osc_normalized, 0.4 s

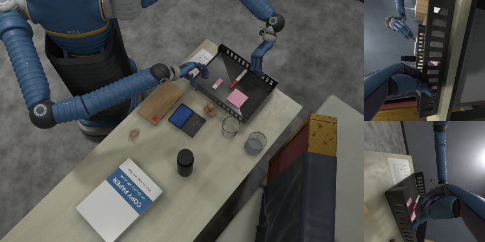R 347 560 100, 25 59 -77, -79 58 19, 49, tips 15 10 144, 23 74 142, 6 74 142, -10 75 137. L 282 871 45, 62 17 -76, -47 86 -19, 0, tips 15 -41 143, 24 -55 142, 6 -53 142, -10 -52 137. Camera 1102 430 1486, -38 3 -93, 6 100 0

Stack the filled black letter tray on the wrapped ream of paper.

[0.051, 0.071, -0.145, 0.000, 0.000, 0.000, 0.46, 0.003, 0.042, 0.002, 0.000, -0.040, 0.000, 0.000, -0.040, 0.000, 0.000, -0.037, 0.000, -0.001, 0.000, 0.000, 0.000, 0.000, 0.000, 1.00, 0.000, 0.000, 0.000, 0.000, 0.000, 0.000, 0.000, 0.000, 0.000, 0.000, 0.000, 0.000]
